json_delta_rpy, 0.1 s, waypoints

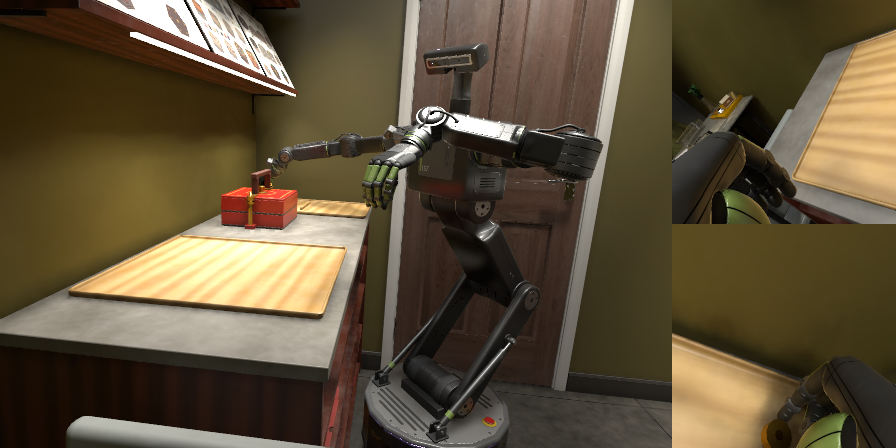R 389 -805 883, 0 0 -100, 57 -82 0, 14, tips 15 28 125, 15 69 126, 6 43 74, -10 40 66, -21 39 60. L 503 293 1048, 20 5 -98, -95 -23 -21, 24, tips 15 -27 124, 21 -66 125, 4 -67 126, -12 -66 122, -27 -69 109. Base. Camera 1006 1049 1196, -46 -86 -22, -89 46 4

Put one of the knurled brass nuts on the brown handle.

{"right": {"position": {"x": 0.1, "y": 0.0, "z": 0.0}, "grip": 0.00, "thumb": {"thumb_x": 0.0, "thumb_y": 3.0, "thumb_z": -0.5}, "index": {"index_x": -0.1, "index_y": -4.1, "index_z": 0.0}, "middle": {"middle_x": -0.3, "middle_y": 0.1, "middle_z": -1.2}, "ring": {"ring_x": 0.1, "ring_y": 0.1, "ring_z": -0.9}, "little": {"little_x": 0.3, "little_y": 0.0, "little_z": 0.0}}, "left": {"position": {"x": -0.2, "y": 0.3, "z": 0.0}, "rotation": {"roll": 0.0, "pitch": 0.0, "yaw": 0.4}, "grip": 0.26, "thumb": {"thumb_x": 0.0, "thumb_y": 0.3, "thumb_z": 0.2}, "index": {"index_x": 0.0, "index_y": 0.2, "index_z": 0.0}, "middle": {"middle_x": 0.0, "middle_y": 0.1, "middle_z": 0.0}, "ring": {"ring_x": 0.0, "ring_y": -0.2, "ring_z": 0.1}, "little": {"little_x": -0.1, "little_y": -0.1, "little_z": 0.0}}}
